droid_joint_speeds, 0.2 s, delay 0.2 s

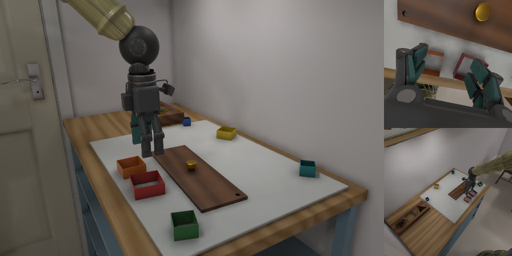R joints 162 5 -45 120 14 -44 -19, 474 -583 93, 1 0 -100, -59 -81 -1, 80. Torso joints 455. Base. Camera -43 -1012 358, 82 48 -32, 50 -87 -2

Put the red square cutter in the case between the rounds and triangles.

[0.01, 0.11, -0.16, 0.08, 0.02, 0.13, -0.14, 0.29, 0.000, 0.000, 0.000, 0.00]
